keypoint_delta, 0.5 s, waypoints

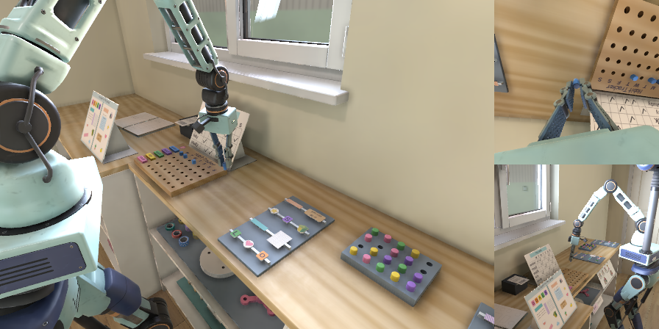R -82 426 817, 5 98 17, -92 -2 39, 15. Base. Camera 1281, -1 48 88, 100 2 0

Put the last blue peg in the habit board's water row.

R422508559491498520498499500 B500500500
